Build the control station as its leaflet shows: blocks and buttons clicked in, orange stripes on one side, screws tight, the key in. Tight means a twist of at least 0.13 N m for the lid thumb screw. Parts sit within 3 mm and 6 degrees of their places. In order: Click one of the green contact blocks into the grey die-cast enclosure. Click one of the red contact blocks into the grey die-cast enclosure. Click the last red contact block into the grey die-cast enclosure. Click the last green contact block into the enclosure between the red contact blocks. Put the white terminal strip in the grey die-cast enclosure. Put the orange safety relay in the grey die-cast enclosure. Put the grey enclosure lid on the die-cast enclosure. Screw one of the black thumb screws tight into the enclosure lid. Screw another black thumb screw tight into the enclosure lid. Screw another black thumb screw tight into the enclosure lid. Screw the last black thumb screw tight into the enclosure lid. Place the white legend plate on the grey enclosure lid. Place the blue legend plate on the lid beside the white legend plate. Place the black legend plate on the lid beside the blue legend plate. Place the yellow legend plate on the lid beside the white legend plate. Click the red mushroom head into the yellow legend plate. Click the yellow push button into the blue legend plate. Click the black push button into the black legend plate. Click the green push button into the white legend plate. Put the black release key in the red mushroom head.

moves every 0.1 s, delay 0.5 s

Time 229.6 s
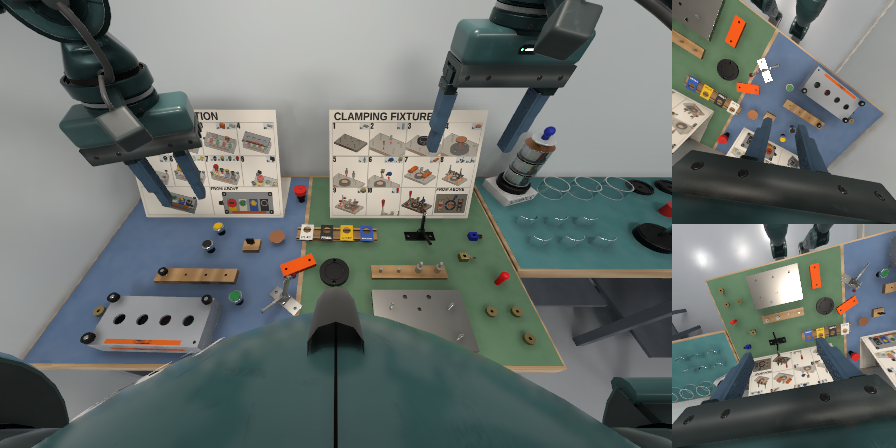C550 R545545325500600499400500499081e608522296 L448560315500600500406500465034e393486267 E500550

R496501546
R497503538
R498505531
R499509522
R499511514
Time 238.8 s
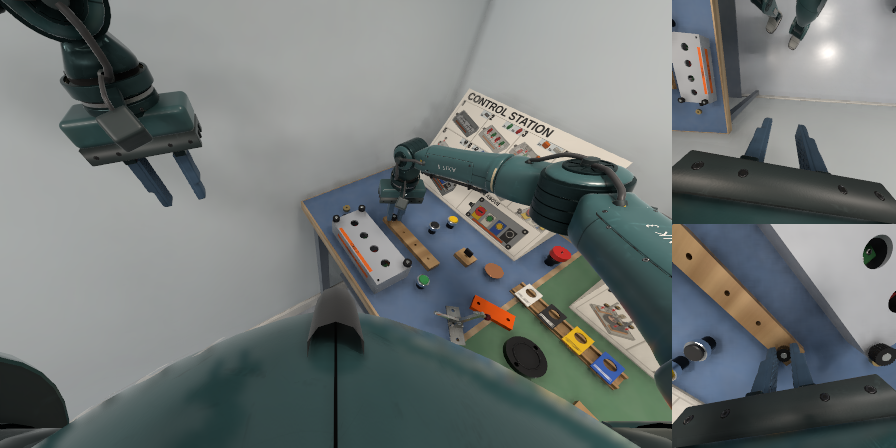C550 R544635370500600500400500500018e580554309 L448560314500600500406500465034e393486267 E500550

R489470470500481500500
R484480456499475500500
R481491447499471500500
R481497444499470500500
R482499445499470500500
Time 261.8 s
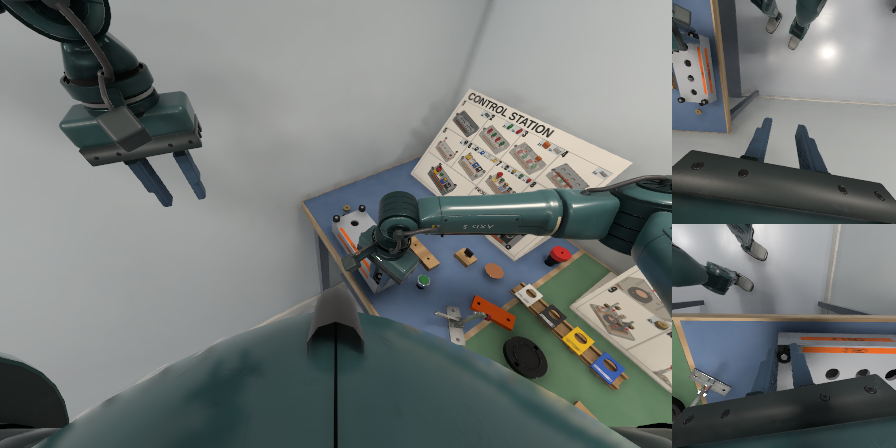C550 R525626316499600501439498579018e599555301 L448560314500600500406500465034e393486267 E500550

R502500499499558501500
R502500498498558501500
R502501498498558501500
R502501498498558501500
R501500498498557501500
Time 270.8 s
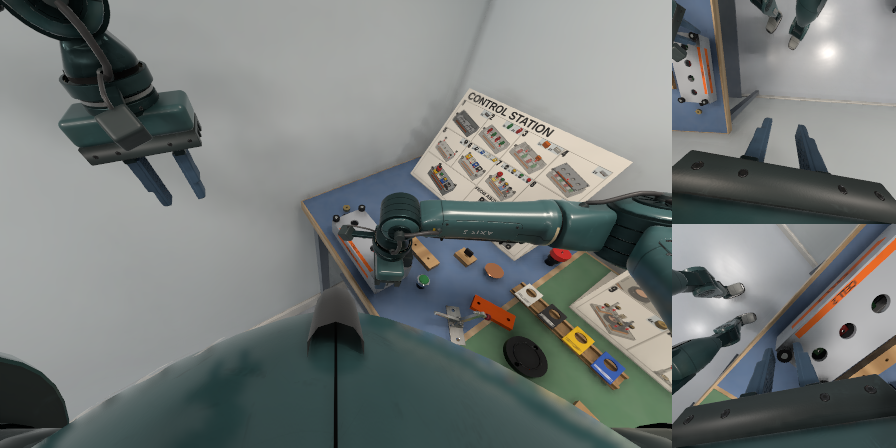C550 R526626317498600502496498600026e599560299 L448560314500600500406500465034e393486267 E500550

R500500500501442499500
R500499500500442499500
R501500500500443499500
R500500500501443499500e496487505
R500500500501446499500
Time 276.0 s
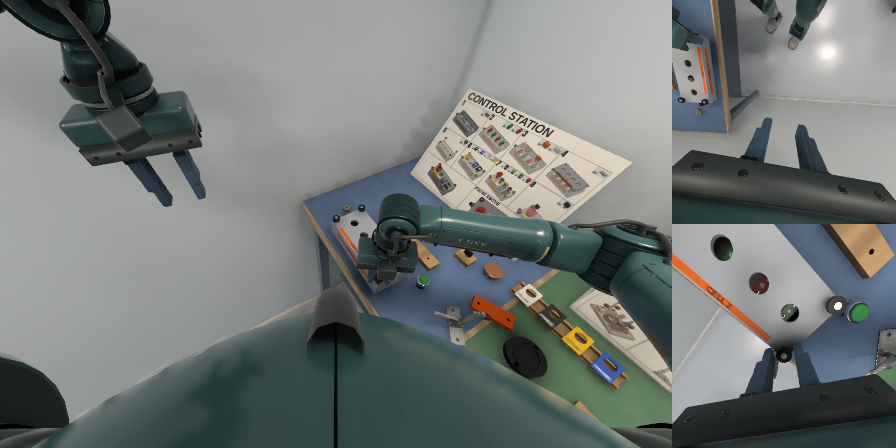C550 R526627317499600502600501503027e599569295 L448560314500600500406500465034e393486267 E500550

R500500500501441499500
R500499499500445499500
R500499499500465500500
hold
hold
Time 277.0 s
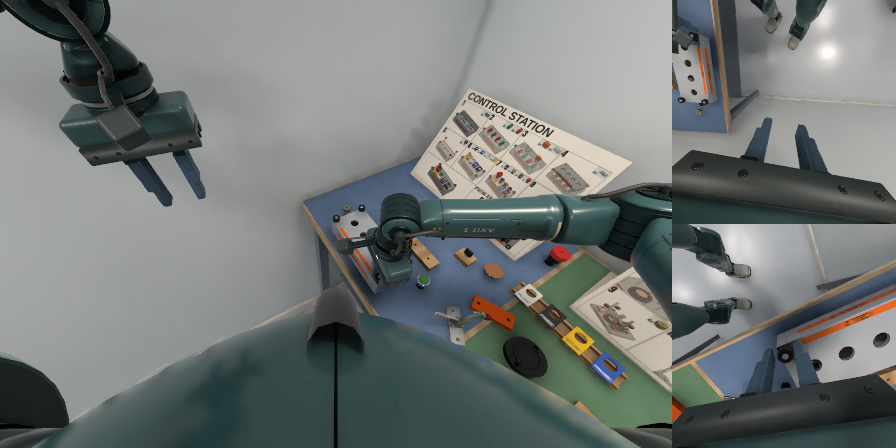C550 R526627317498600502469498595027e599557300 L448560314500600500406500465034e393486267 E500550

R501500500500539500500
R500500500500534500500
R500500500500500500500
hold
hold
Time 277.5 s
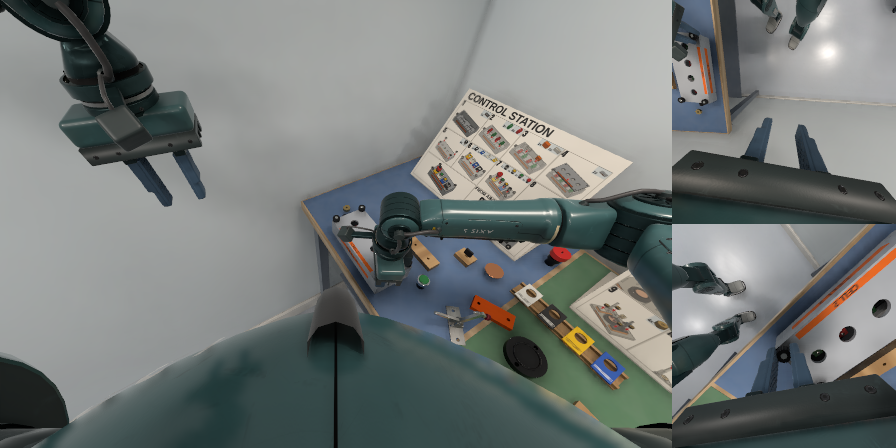C550 R526627317498600502502498600018e599560299 L448560314500600500406500465034e393486267 E500550

hold
hold
hold
R500500500500502500500
R499500500500505500500
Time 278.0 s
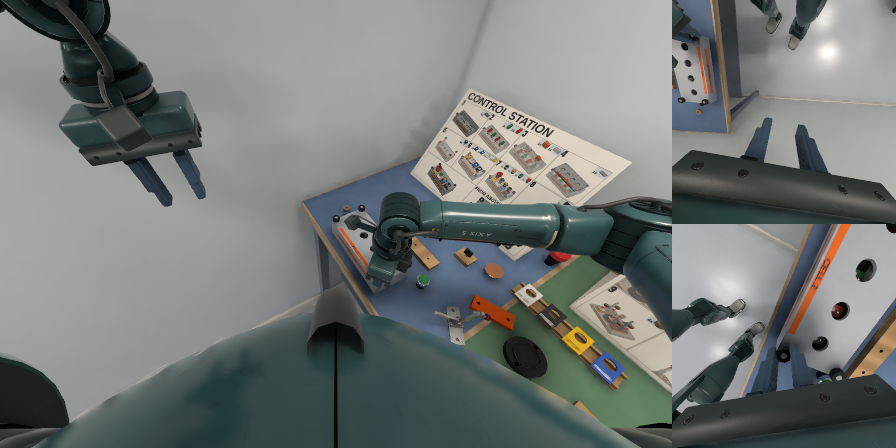C550 R526627317498600502539499592017e599562298 L448560314500600500406500465034e393486267 E500550

R499500500500508500500
R499500500500508500500
hold
hold
R499500500500501500516
hold
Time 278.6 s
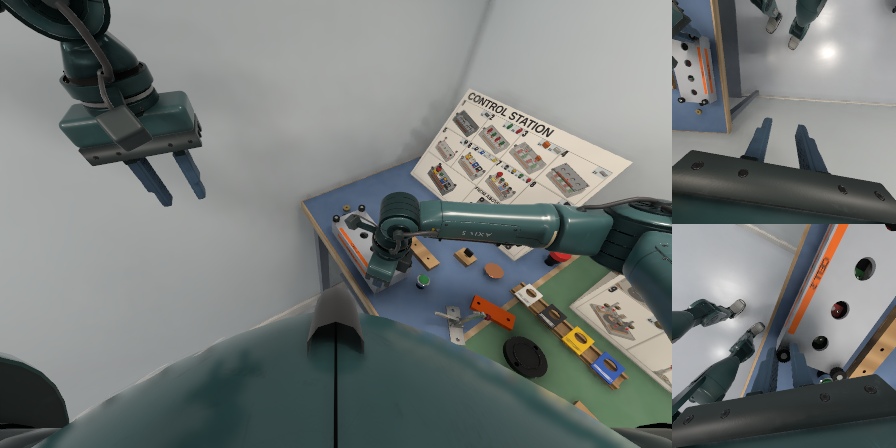C550 R526627317499600502542499591017e599562298 L448560314500600500406500465034e393486267 E500550

hold
hold
hold
hold
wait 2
R501498500
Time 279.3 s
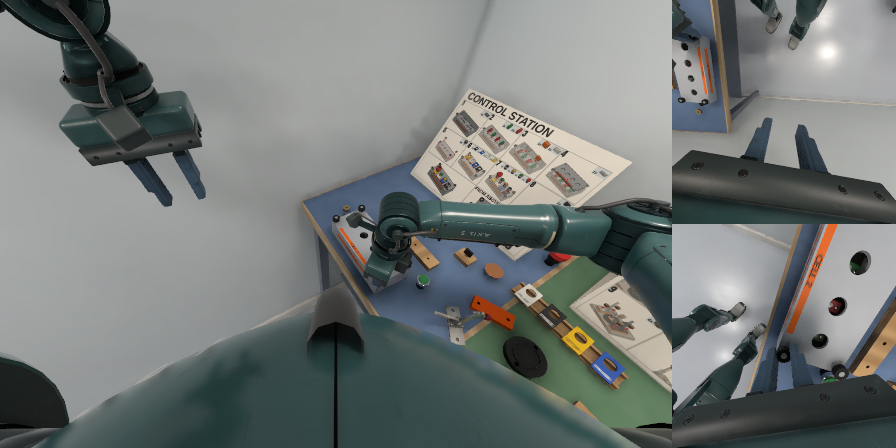C550 R526627317499600502547499588017e599562298 L448560314500600500406500465034e393486267 E500550

R500492500
R501485500500501500500
R509481500500502500500
R517480500500503500500
R513487500
hold
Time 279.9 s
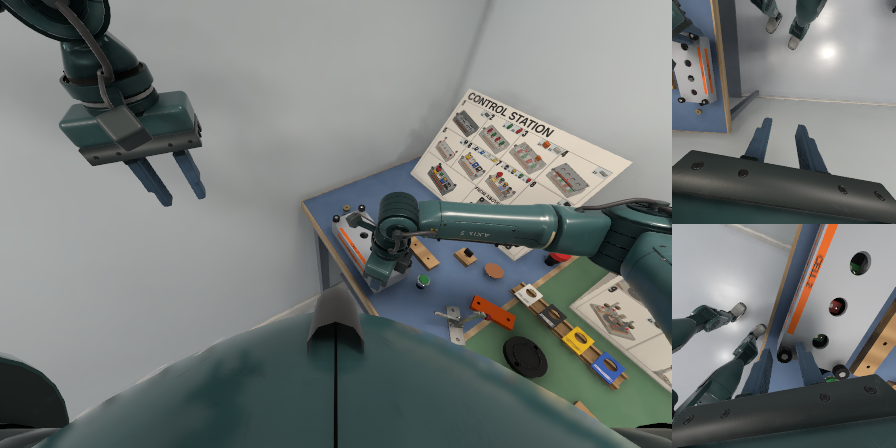C550 R526626317499600502547499588033e599562298 L448560314500600500406500465034e393486267 E500550

R500500500
hold
R504500500500501500536
R521499499500503500500
R541499497500506500500
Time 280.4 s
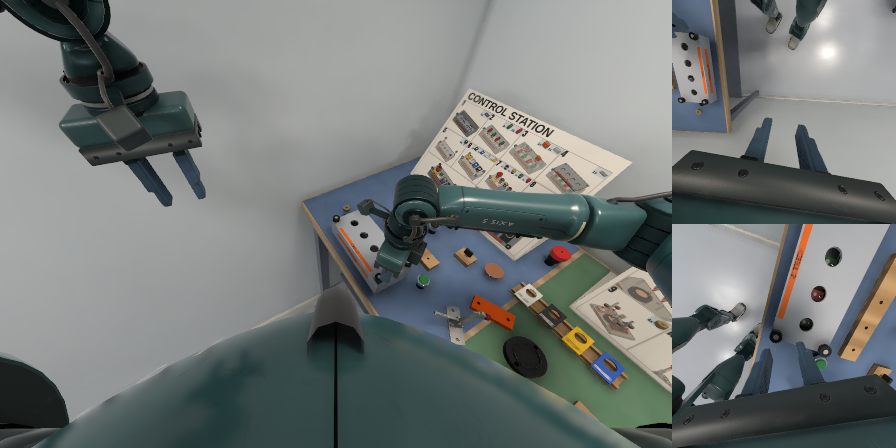C550 R530618317499600502550499587033e604558297 L448560315500600500406500465034e393486267 E500550

R555501495500509500500
R561503494500511500500
R562503495499512500500
R561502497499513500500
R562503499500513499500
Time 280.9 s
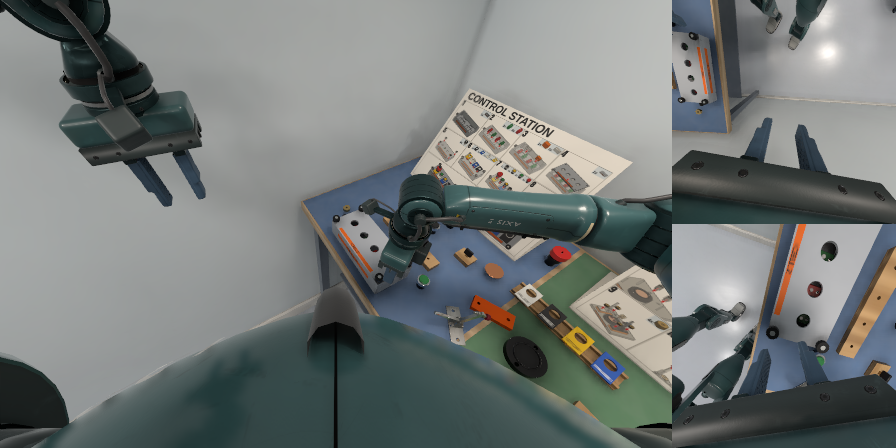C550 R534617317499600502552499586043e607557294 L448560314500600500406500465034e393486266 E500550

R563504500500512499500
R562504499499512500500
R559503499499511500500
R553504498500510499500
R548505498500509499500
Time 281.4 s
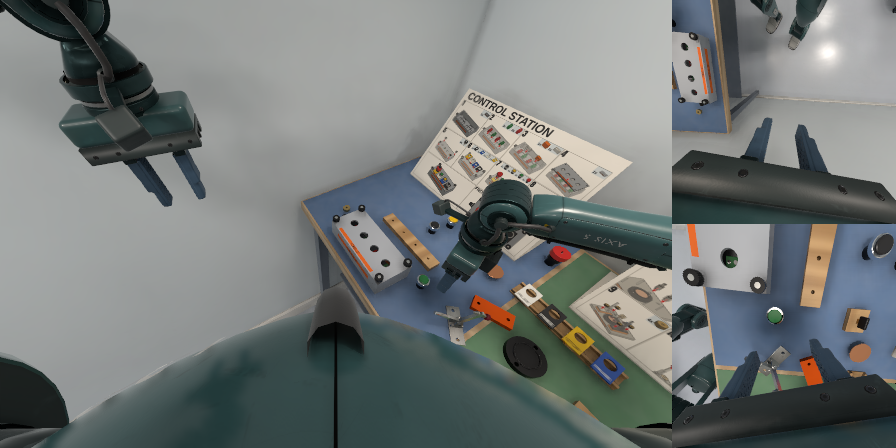C550 R563618315499600501566500575069e627550271 L448560314500600500406500465034e393486267 E500550

R541507497500507500500
R535509497500505500500
R525513499500504500500
R515515502500503499500
R507515501
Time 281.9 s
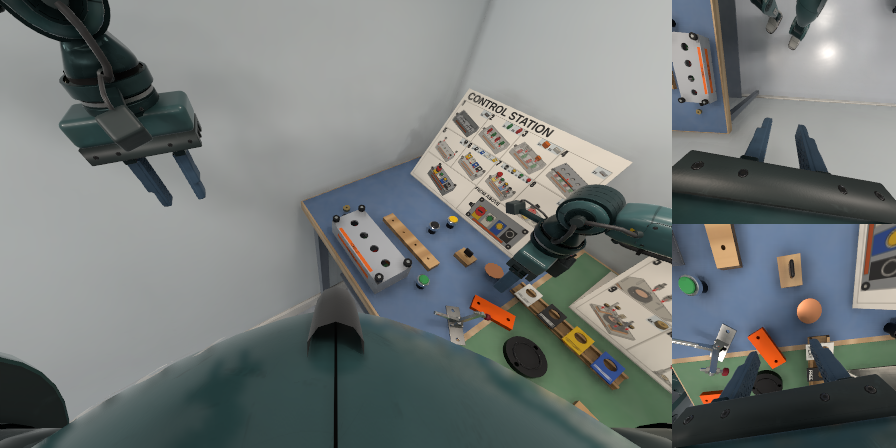C550 R598621315500600501582500557069e635542252 L448560314500600500406500465034e393486267 E500550

R502512500
R500507500500500500500
R500502500
hold
hold
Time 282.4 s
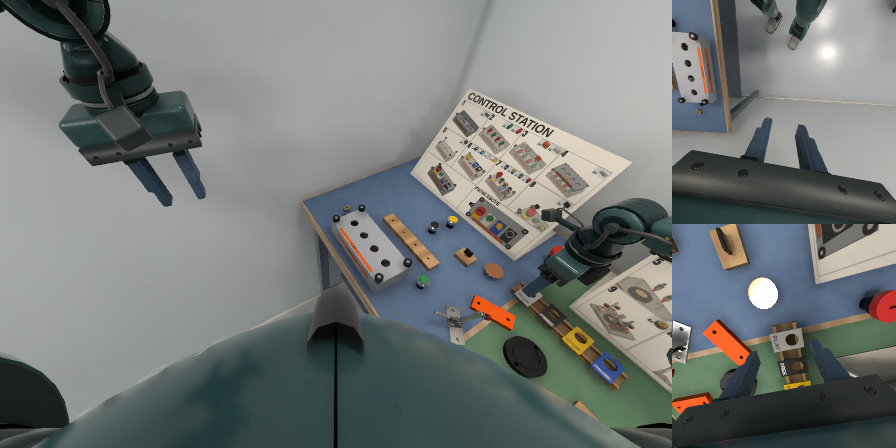C550 R615626314500600501587500549069e636541248 L448560314500600500406500465034e393486267 E500550

R500500500
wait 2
R501506499
R502511498
R502514498499500500500
R501514499
R500512500
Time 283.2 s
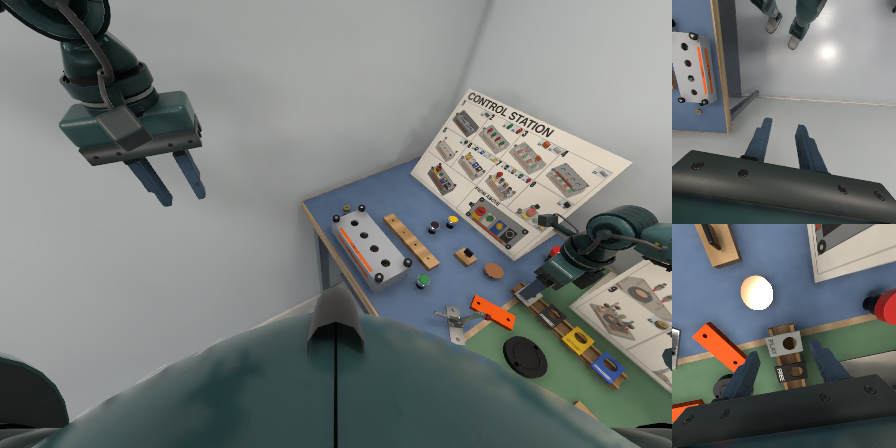C550 R615630314500600501587499549069e636542249 L448560314500600500406500465034e393486267 E500550

R500509501
R501505501
hold
hold
hold
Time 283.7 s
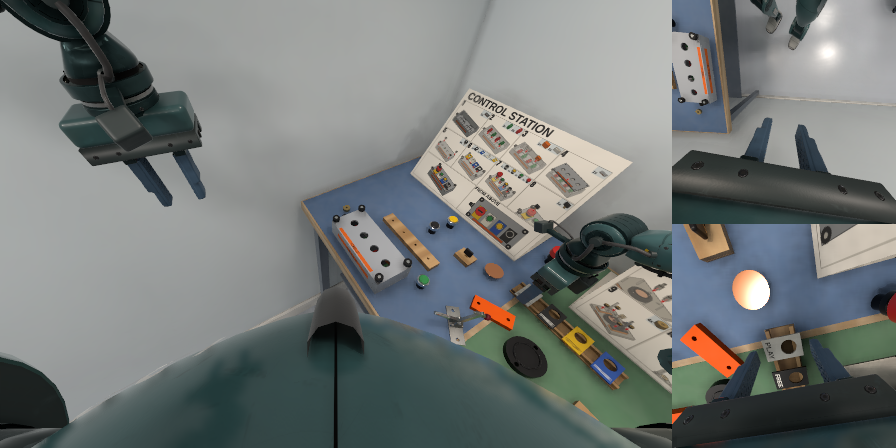C550 R616635314500600500587500549069e635544250 L448560314500600500406500465034e393486267 E500550

R500500500500500500460
R500500500500500500460
R500500500500500500460
R500500500500500500460
R500500500500500500490
R500500500500500500490
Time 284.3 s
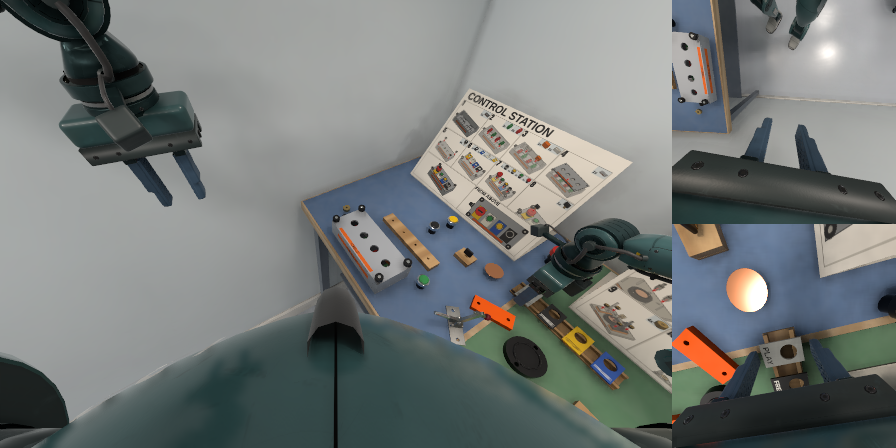C550 R616638314500600500587500548069e635545251 L448560314500600500406500465034e393486267 E500550

R500500500500500500490
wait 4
R500492500
R499482500
R497473501
R493468503
R480469508
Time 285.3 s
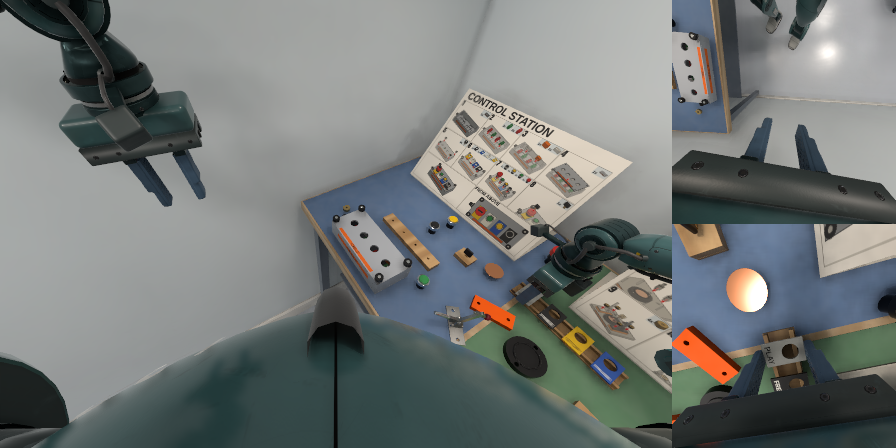C550 R616638314500600500587500548054e635545251 L448560314500600500406500465034e393486267 E500550

R465475513500501500500e498500515
R451486519
R444494524
R439497526
R438496527500501500500
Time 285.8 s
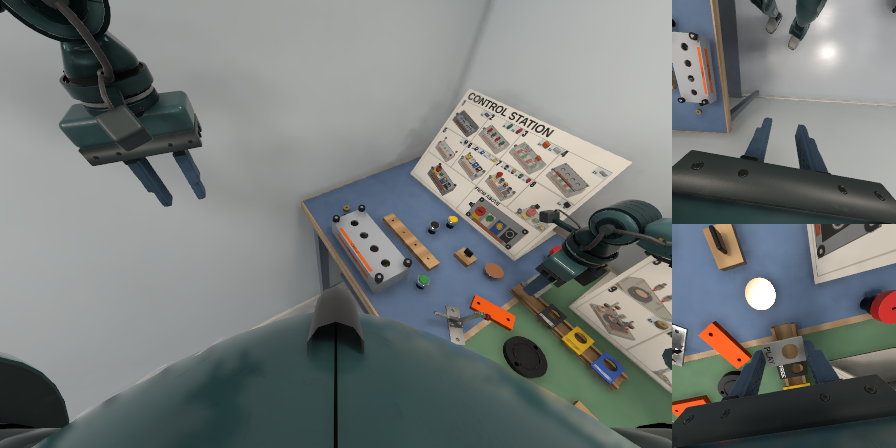C550 R614625315500600500588500548054e636542249 L448560314500600500406500465034e393486267 E500550

R438497524
R440498522501501501500
R441499522501501501500e466509544
R441499523
R442499521500501500500
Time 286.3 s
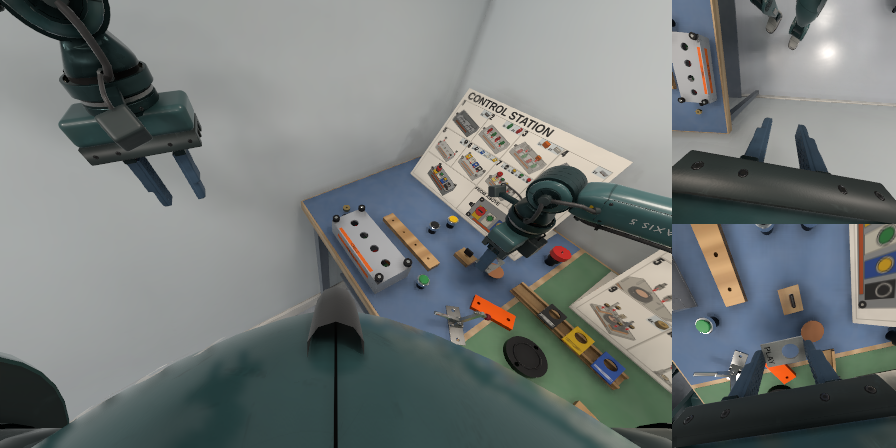C550 R585619326500600500588500548054e631546265 L448560314500600500406500465034e393486267 E500550

R444501519
R449500517
R454498516
R460499515501501500500
R467502513
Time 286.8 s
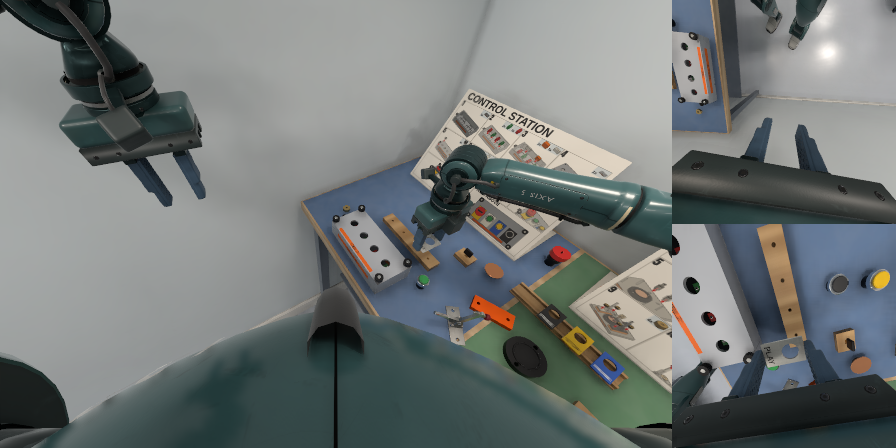C550 R553619339500600500589500546054e614553290 L448560314500600500406500465034e393486267 E500550

R474507510
R480511507
R489514503
R496514500
R499509499
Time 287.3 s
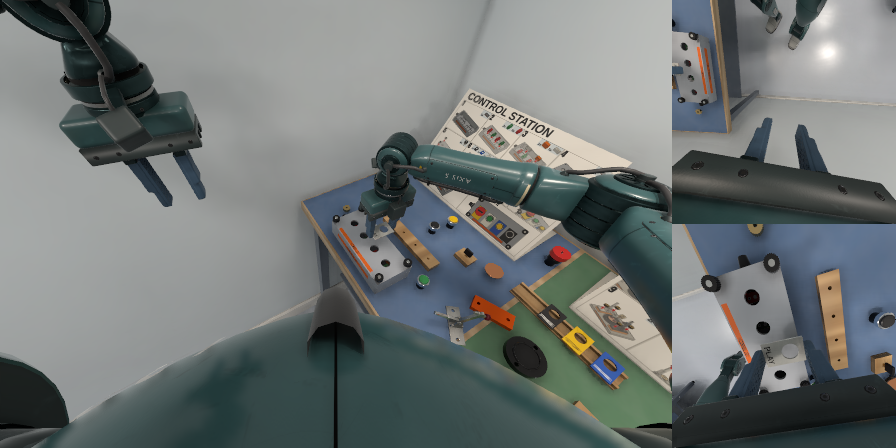C550 R527618347500600500590500545054e591556304 L448560314500600500406500465034e393486267 E500550

hold
R500500500
hold
hold
hold
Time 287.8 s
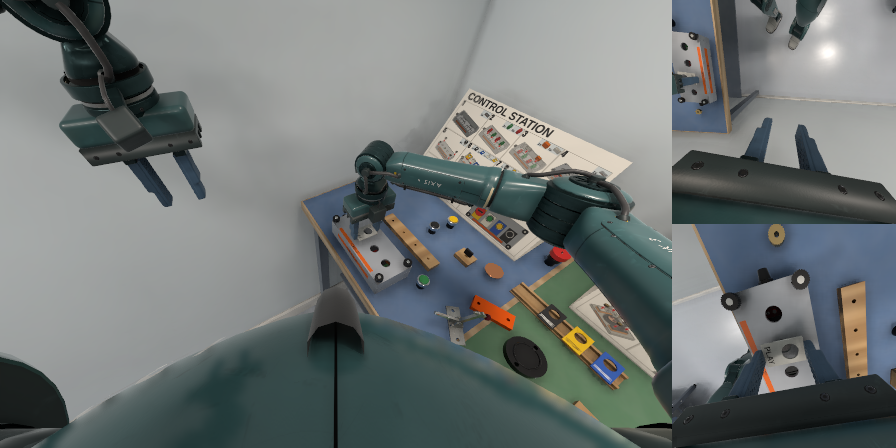C550 R520625349500600500590499545054e582559307 L448560314500600500406500465034e393486267 E500550

hold
R496502499500497500500
R493504498500495500500
R495505498
R498505499
R499504500
R500503500
hold
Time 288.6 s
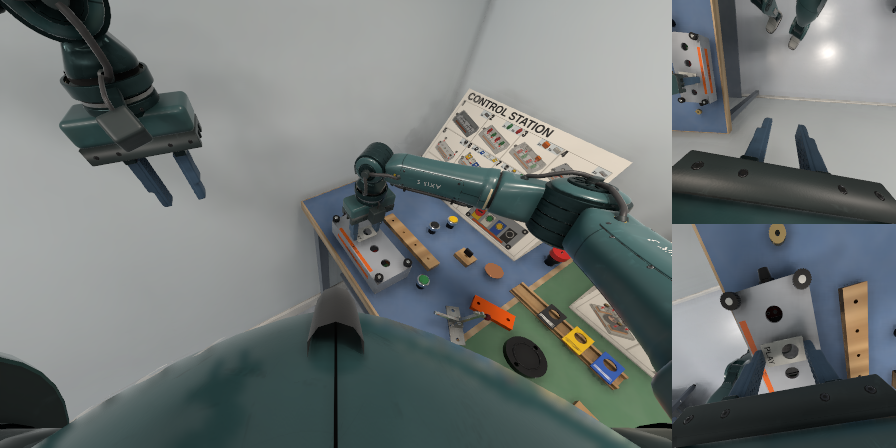C550 R519625349500600501589500546054e581560307 L448560314500600500406500465034e393486267 E500550

hold
R500500500
hold
R500500500500499500516
hold
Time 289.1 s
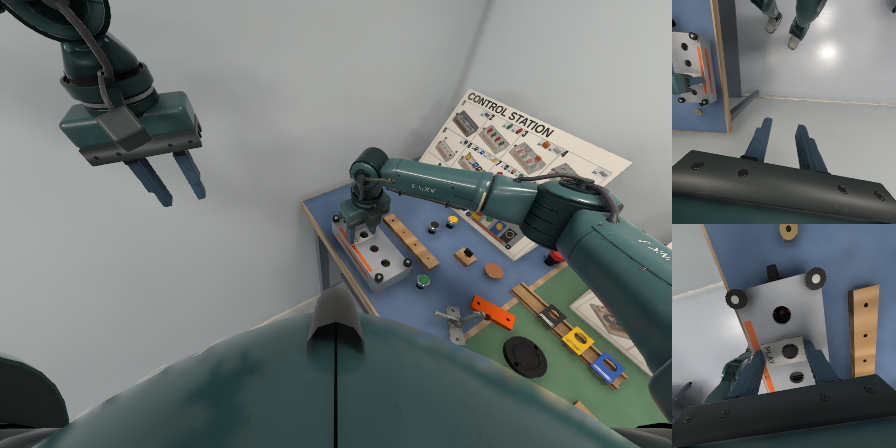C550 R518627349500600501587500548054e580561307 L448560314500600500406500465034e393486267 E500550

hold
hold
R500498500
R500492499
R503485498
R512483492
